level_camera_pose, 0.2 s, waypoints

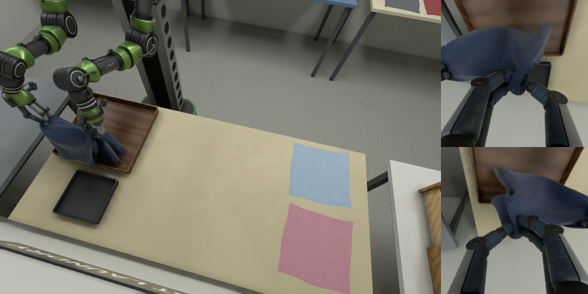R -675 776 515, 28 92 -28, 96 -29 1, 2, tips 0 -8 144, 12 10 146, -12 12 147. L -476 774 465, -38 92 -11, 83 29 -47, 0, tips 0 13 143, 12 -2 144, -12 -1 146. Base. Camera 1016, 3 88 47, 100 -3 0
R331694379528592472596471501002t500500500i500500500m500500500 L381693366462592489583529453000t500500500i500500500m500500500 B500500500

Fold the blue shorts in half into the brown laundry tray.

R333698385528591468596472503000t500525485i500480491m500477489 L383698372461591485583528452000t500478488i500516491m500520489
